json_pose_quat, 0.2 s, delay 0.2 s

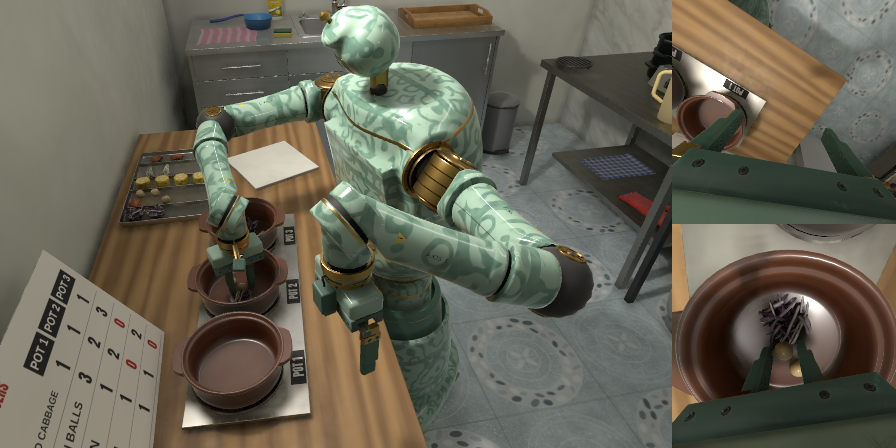R 465 29 41, 0 0 -100, 100 8 0, 33. L 400 421 253, 0 0 -100, 0 100 0, 110. Base. Camera 613 823 794, -35 -72 -60, -89 45 -1
{"right": {"position": [0.465, 0.029, 0.041], "rotation": [0.002, -0.680, -0.733, 0.000], "gripper": 0.033}, "left": {"position": [0.400, 0.421, 0.253], "rotation": [0.001, 0.001, -1.000, 0.000], "gripper": 0.110}, "base": [0.000, 0.000, 0.000]}

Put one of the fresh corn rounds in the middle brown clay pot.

{"right": {"position": [0.465, 0.028, 0.048], "rotation": [0.002, -0.681, -0.733, -0.001]}}
